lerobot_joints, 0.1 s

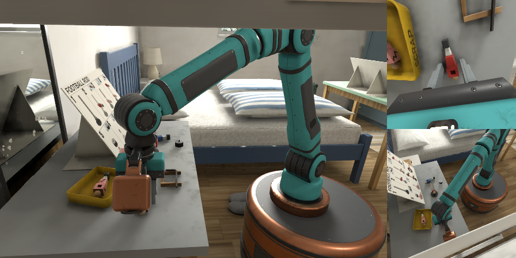R joints -43 21 92 0 67 -58, 633 530 20, 0 0 -100, -98 -19 0, 40. Camera 451 1026 414, 11 -92 -37, -99 -12 2
{"j1.pos": -42.8, "j2.pos": 20.8, "j3.pos": 92.2, "j4.pos": 0.0, "j5.pos": 66.6, "j6.pos": -58.4, "grip.pos": 36}

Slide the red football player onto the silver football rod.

{"j1.pos": -43.1, "j2.pos": 21.0, "j3.pos": 92.0, "j4.pos": 0.0, "j5.pos": 66.5, "j6.pos": -58.1, "grip.pos": 36}
